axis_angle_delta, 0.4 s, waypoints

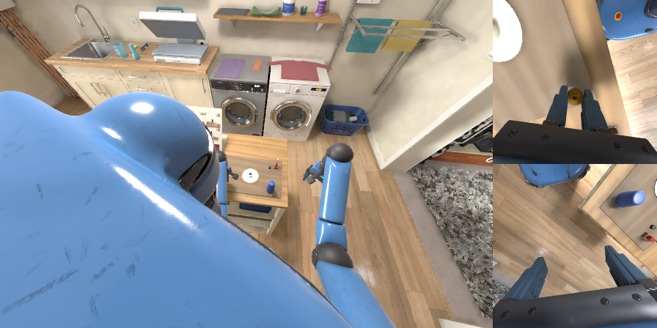R 525 92 238, 0 0 -100, 0 100 0, 94. L 285 465 59, 1 0 -100, -99 -12 -1, 25. Base. Camera 79 53 886, 38 42 -83, 74 -67 0

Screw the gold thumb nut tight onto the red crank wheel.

right position: 0.0 0.0 0.0
left position: -4.8 6.5 0.9; rotation: 0.01 0.01 1.00 41.6; gripper: 1.5
base: 0.0 0.0 0.0
